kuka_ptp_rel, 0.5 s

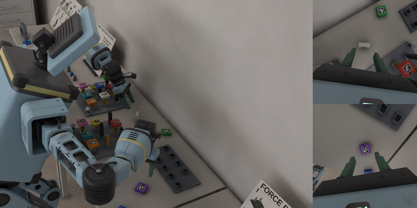R joints 112 86 -85 128 90 -90 4, 369 -399 103, 0 0 -100, 61 -79 0, 57. L joints 126 35 -106 111 -104 53 37, 531 68 100, 34 -34 -88, -71 -70 0, 53. Torso joints 401. Base. Camera -141 -1319 1114, 43 72 -55, 88 -48 6

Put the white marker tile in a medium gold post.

R: PTP_REL {A1 -0.03, A2 0.01, A3 -0.01, A4 -0.07, A5 0.00, A6 0.04, A7 -0.08}
L: PTP_REL {A1 -8.68, A2 3.28, A3 1.59, A4 8.15, A5 -31.48, A6 -0.62, A7 26.33}
L: GRIP(58.0)
